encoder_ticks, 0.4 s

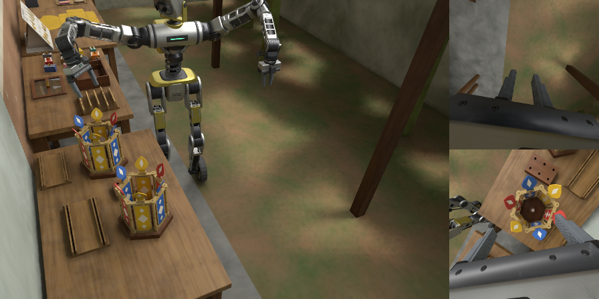R joints -18 110 21 78 -57 86 -56, 425 -490 420, 20 25 -95, 79 -62 0, 110. L joints -34 133 16 91 127 -67 17, 452 393 340, 1 0 -100, -7 100 0, 30. Torso joints 470. Base. Camera 1920 -434 1233, -72 30 -63, 34 94 5
1846,3295,2291,2931,1405,3024,1407,110,1661,3564,2230,3080,3495,1281,2236,30,470,0,0,2048

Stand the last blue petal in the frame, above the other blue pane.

1852,3288,2293,2931,1408,3024,1406,110,1661,3564,2230,3081,3495,1281,2236,30,470,0,0,2048
